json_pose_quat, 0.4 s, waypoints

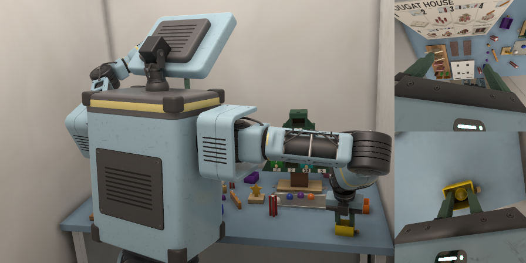R 353 -450 27, 22 3 -98, 14 -99 0, 30. L 480 296 415, 0 0 -100, 0 -100 0, 110. Base. Camera -937 -793 765, 78 55 -28, 55 -83 -8
{"right": {"position": [0.353, -0.450, 0.027], "rotation": [0.008, -0.991, -0.070, -0.111], "gripper": 0.030}, "left": {"position": [0.480, 0.296, 0.415], "rotation": [0.000, 1.000, 0.001, 0.000], "gripper": 0.110}, "base": [0.000, 0.000, 0.000]}

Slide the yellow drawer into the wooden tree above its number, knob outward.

{"right": {"position": [0.352, -0.447, 0.029], "rotation": [-0.004, -0.996, 0.031, -0.082]}}
